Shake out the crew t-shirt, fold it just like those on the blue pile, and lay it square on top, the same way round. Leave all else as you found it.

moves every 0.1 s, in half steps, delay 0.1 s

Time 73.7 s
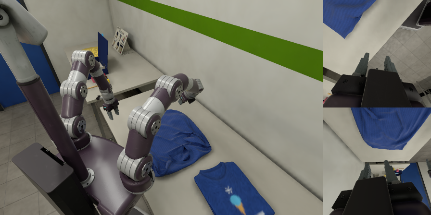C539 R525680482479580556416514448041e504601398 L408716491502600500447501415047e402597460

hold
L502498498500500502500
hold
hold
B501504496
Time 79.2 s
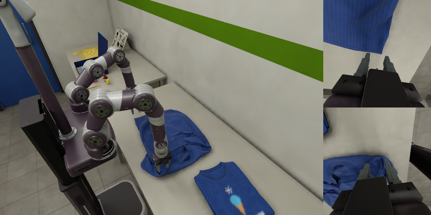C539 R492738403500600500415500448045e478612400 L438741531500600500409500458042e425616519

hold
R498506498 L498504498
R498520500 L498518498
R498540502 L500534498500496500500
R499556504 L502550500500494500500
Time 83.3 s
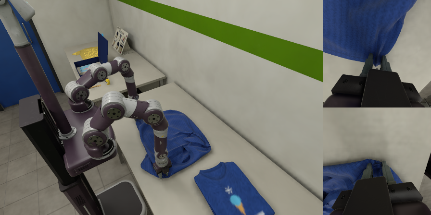C539 R492760405501600500415501448027e485633403 L438761531500600500412500452022e429634522

R496504499498500502497 L500500498500500500497
hold
R496504499498500502497 L498500498500500500497
hold
R496504497500500502497 L498502498500500500497
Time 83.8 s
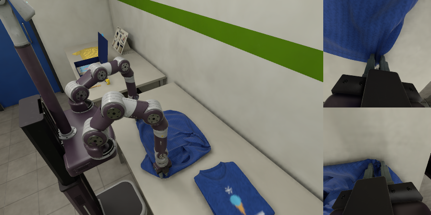C539 R492760405501600500414501448023e485633403 L439760531500600500412500453017e429634522

hold
R494504499500500502497 L498500498500500500497
R496504499
R496504499498500502497 L500502500500500500497
hold
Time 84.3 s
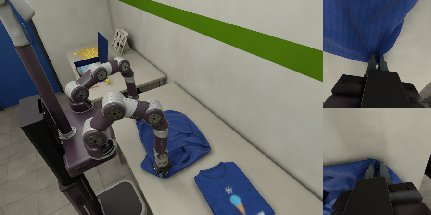C539 R492760404501600501414501448017e485633403 L438761531500600500412500453008e429634522

R496504499498500502497 L498500498500500500497
hold
R496504499500500502497
hold
R496504497500500502497
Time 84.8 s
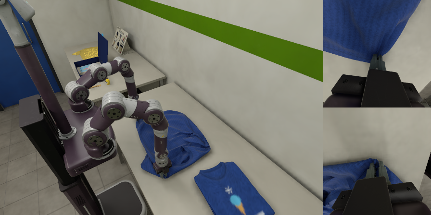C539 R492760405500600500414501448013e485633403 L438760531500600500412500453003e429634522

hold
R496504499500500502497
R496504499498500500494
R496504499498500500495
Re492506499 Le507502507
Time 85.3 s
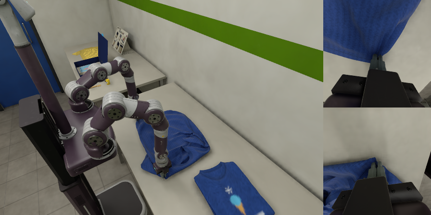C539 R491760404501600500414501448005e485633403 L438760531500600500412500453003e429634522

hold
L500502500
R496500499500500502490 L500496500
R496494499 L498490500
R504476501502498498500 L498476502504498497500
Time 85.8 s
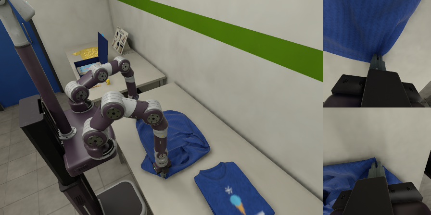C539 R491760404500600500414500448004e484633403 L439760531500600500412500453003e430634523

R511456505505500493500 L501456504505498493500
R519432510509500489500 L503432506506498487500
R526414515510500485500 L507414507508498483500
R533404520510500483500 L513406510508498481500
R535402522510500483500 L516404512508498483500
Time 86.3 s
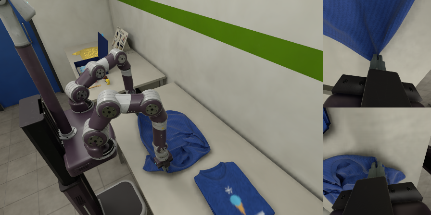C539 R496744407510599506415512449004e484620402 L440744533510599506413512451003e427621522

R537404521510500485500 L518406512510498483500
R535406520510500485500 L520406511510498483500
R535406520512500484500 L518406514510498485500
R535404520512500482500 L518404516510498485500
R537404521512500482500 L520406515510500483500
